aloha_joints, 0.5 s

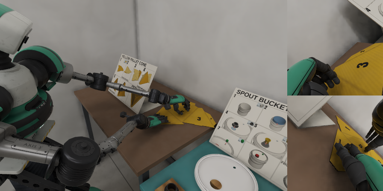R joints 72 4 -94 69 -138 31 -145, 532 193 786, 14 17 -97, 62 76 22, 30, tips 56 104 74, 28 144 94, 4 155 100, -18 145 97, -40 122 85. L joints 57 36 -58 71 2 -48 70, 723 286 844, 41 13 -90, -86 -27 -43, 25, tips 16 -30 123, 21 -69 125, 4 -70 125, -12 -70 122, -28 -72 109. Torso joints 247. Base. Camera 483 -536 1392, 1 89 -46, 100 -4 -4
[0.998, 0.630, -1.010, 1.239, 0.029, -0.839, 1.229, 0.26, 0.016, -0.030, 0.123, 0.021, -0.069, 0.125, 0.004, -0.070, 0.125, -0.012, -0.070, 0.122, -0.028, -0.072, 0.109, 1.257, 0.070, -1.635, 1.201, -2.412, 0.535, -2.536, 0.32, 0.056, 0.104, 0.074, 0.028, 0.144, 0.094, 0.004, 0.155, 0.100, -0.018, 0.145, 0.097, -0.040, 0.122, 0.085, 0.247, 0.000, 0.000, 0.000]

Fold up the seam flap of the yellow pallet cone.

[0.986, 0.682, -1.045, 1.302, 0.057, -0.789, 1.220, 0.47, 0.013, -0.009, 0.126, 0.021, -0.069, 0.125, 0.004, -0.070, 0.125, -0.012, -0.070, 0.122, -0.028, -0.072, 0.109, 1.211, 0.055, -1.611, 1.250, -2.558, 0.634, -2.396, 0.28, 0.056, 0.105, 0.074, 0.027, 0.144, 0.096, 0.006, 0.149, 0.106, -0.018, 0.143, 0.099, -0.040, 0.122, 0.085, 0.246, 0.000, 0.000, 0.000]
